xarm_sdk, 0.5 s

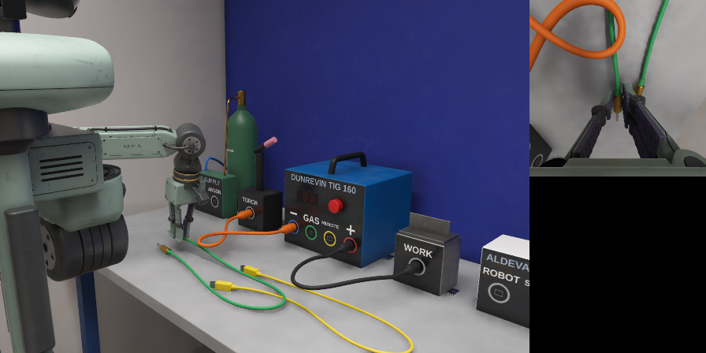R 581 263 49, 0 21 -98, -100 0 0, 15. Base. Camera -45 -698 450, 67 71 -22, 72 -69 0
arm.set_servo_cartesian([580.7, 263.1, 48.8, -179.9, 12.4, -90.0])
arm.set_gripper_position(104)
base.move(0.0, 0.0, 0.0)

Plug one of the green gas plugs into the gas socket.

arm.set_servo_cartesian([567.2, 210.3, 95.9, -179.9, 12.3, -107.4])
arm.set_gripper_position(0)
base.move(-0.1, 0.0, 0.0)
